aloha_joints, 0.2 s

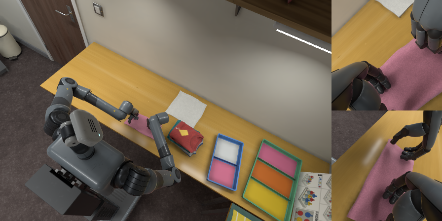R joints 26 31 -44 104 48 -81 -31, 487 -76 857, 0 -31 -95, 12 94 -31, 44, tips 17 16 124, 26 77 125, 6 77 124, -15 78 121. L joints 55 55 -89 118 41 -69 88, 460 105 859, -34 2 -94, -94 -4 34, 43, tips 17 -17 123, 26 -77 124, 6 -77 124, -15 -77 121. Torso joints 737. Base. Camera -24 -319 2115, 48 18 -86, 52 -85 11
[0.961, 0.967, -1.546, 2.053, 0.711, -1.198, 1.538, 0.45, 0.017, -0.017, 0.123, 0.026, -0.077, 0.124, 0.006, -0.077, 0.124, -0.015, -0.077, 0.121, 0.447, 0.536, -0.773, 1.811, 0.837, -1.408, -0.535, 0.46, 0.017, 0.016, 0.124, 0.026, 0.077, 0.125, 0.006, 0.077, 0.124, -0.015, 0.078, 0.121, 0.737, 0.000, 0.000, 0.000]

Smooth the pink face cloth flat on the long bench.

[0.954, 0.965, -1.549, 2.045, 0.700, -1.189, 1.538, 0.45, 0.017, -0.017, 0.123, 0.026, -0.077, 0.124, 0.006, -0.077, 0.124, -0.015, -0.077, 0.121, 0.442, 0.535, -0.777, 1.805, 0.832, -1.399, -0.537, 0.46, 0.017, 0.016, 0.124, 0.026, 0.078, 0.125, 0.006, 0.078, 0.124, -0.015, 0.078, 0.121, 0.737, 0.000, 0.000, 0.001]
